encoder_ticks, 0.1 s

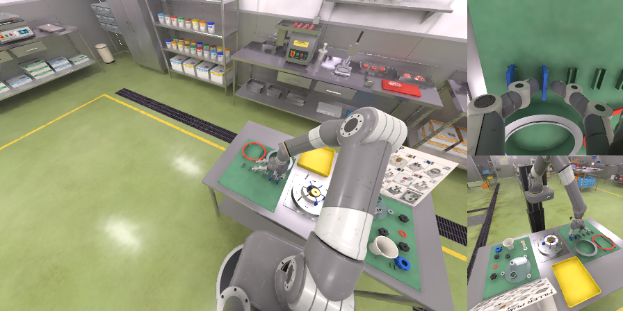R joints 2 52 23 106 -40 30 -52, 563 172 42, 1 8 -100, 9 99 9, 16, tips 0 -21 176, 30 124 157, 0 18 178, -30 125 157. Torso joints 906. Base. Camera 8 187 911, 55 25 -80, 41 -91 0
2074,2645,2311,3249,1598,2394,1459,16,0,-21,176,30,124,157,0,18,178,-30,125,157,906,0,0,2048

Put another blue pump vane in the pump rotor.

2074,2645,2311,3249,1597,2395,1460,7,0,-16,176,30,123,158,0,13,178,-30,126,157,906,0,0,2048
